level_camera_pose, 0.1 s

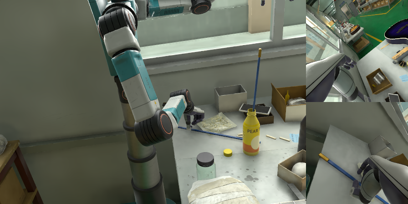R 87 734 1135, 1 100 -9, 55 7 83, 5, tips 17 31 104, 18 65 105, 6 36 86, -9 32 78, -18 32 70. L 462 218 1173, 0 100 0, -100 0 -3, 93, tips 15 10 122, 21 -103 119, 4 -105 123, -13 -106 119, -28 -102 98. Camera 751, -6 45 89, 99 14 0
R522683534501600491555507583005t500500500i500500500m500500500r500500500l500500500 L615554543500600500400500497093t500500500i500500500m500500500r500500500l500500500

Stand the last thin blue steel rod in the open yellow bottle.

R522684534501600491555507583005i501499500r500500499
